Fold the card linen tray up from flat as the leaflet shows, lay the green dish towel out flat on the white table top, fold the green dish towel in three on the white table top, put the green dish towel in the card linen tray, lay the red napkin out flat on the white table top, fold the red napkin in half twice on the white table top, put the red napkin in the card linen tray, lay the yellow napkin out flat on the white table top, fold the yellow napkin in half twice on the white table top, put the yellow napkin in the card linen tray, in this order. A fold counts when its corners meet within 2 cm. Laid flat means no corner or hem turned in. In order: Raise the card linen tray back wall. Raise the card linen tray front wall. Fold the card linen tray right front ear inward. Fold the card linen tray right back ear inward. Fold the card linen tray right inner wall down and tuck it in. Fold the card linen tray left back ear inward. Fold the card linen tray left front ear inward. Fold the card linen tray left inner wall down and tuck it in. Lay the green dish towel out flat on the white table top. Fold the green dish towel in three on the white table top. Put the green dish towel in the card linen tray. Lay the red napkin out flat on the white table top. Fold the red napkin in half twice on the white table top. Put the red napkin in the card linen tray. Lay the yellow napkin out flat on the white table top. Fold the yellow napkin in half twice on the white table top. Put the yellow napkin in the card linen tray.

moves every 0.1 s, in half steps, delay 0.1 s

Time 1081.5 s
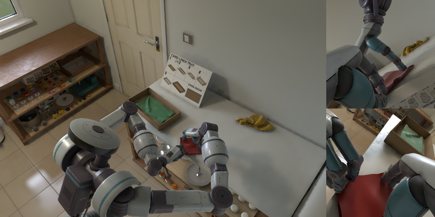C545 R526868530500600500428500570114t522491653i530625655m506625655e548820403 L509871512546574548448567447001t522451652i530431653m506430654e419825572

hold
Lt500502500
Lt499502501
hold
L500500500i500499501m500499500
Rt499500501m500499501 L498498498t500501500
L495496495t500505500i500496500m500496500
L495492491i500496500m500496500
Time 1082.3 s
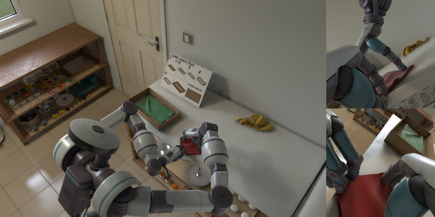C545 R526868530500600500428500570114t522491653i530625654m506626654e548820404 L508871512546574548448567447005t521454653i530429655m506429654e419825572

L492490489i500497500m500497500
L488488488e501510496
L487490482t500503500i500497500m500497500e483556493
L485490480e455616483
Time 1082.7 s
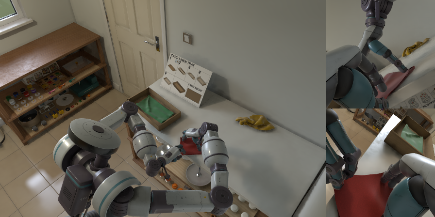C545 R526868530500600500428500570114t521491653i530625654m506625654e548820404 L506869510546574548448567447013t521459653i530425655m506425654e419826571

L483492484t500504500i500497500m500497500e448624478
Ri499500500 L482492489t500502500i500498500e462588479
L486492486t500503500i500497500m500497500e477558481
L487494484t500506500i500494500m500494500e481556479
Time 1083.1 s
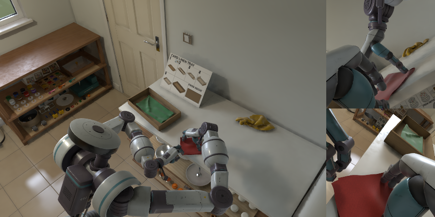C545 R526868531500600500428500570114t521491653i530625654m506625655e548820404 L503866506546575548448566446020t521462653i530422655m506422654e411846568

L490498489t500509500i500491500m500491500e483544482
Lt500511500i500489500m500489500e491522491
L500500500t500510500i500490500m500490500
Ri500500501 Li500494500m500494500
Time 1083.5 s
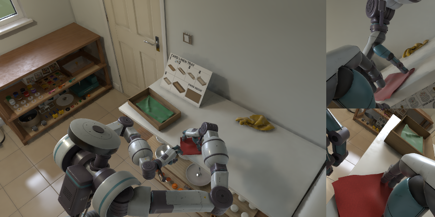C545 R526868530500600500428500570114t521491653i529625654m506625655e548820404 L501866504546575548448567446038t521471653i530413655m506413654e408854564

hold
hold
Ri501499500
R500504500500498500500
